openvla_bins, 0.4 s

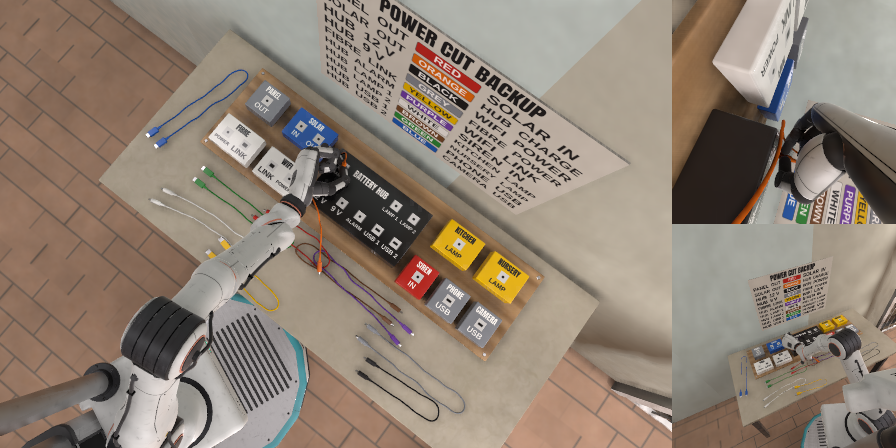R 28 -156 1224, 87 -22 44, -30 -95 11, 0, tips 22 54 154, 26 79 157, 10 64 89, -14 60 80, -31 60 72. Base. Camera 1277, 0 -15 -99

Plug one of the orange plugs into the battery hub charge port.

128 127 124 128 128 128 0 128 128 128 128 128 128 128 128 128 128 128 128 128 128 128 128 128 128
